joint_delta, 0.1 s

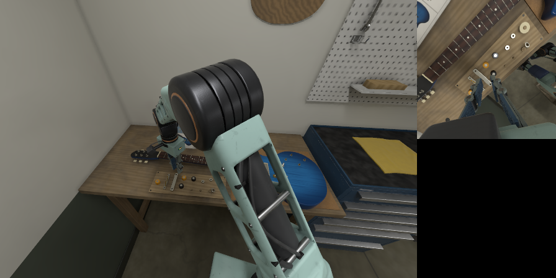R joints -57 35 -9 92 7 53 66, 370 408 130, -1 0 -100, -36 -93 1, 24. Torso joints 424. Base. Head 15 42. Camera 1 156 687, 72 19 -67, 26 -97 0

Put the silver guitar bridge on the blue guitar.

R494524524466486507452500 B500500500
